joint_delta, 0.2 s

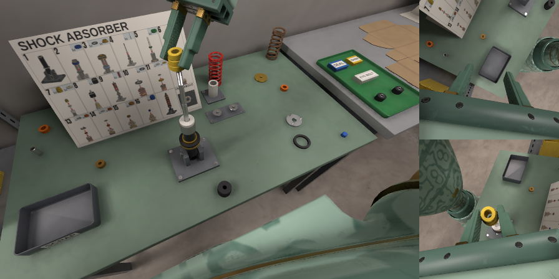R joints 123 41 -99 96 -59 93 -98, 440 -85 367, -37 59 -72, 85 53 -1, 30. L joints 139 72 -106 106 -96 109 -72, 454 327 364, 11 -33 -94, -96 -29 -1, 56. Torso joints 263. Camera 162 -27 544, 50 -21 -84, -39 -92 0

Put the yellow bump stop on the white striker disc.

R494504491511503481501498
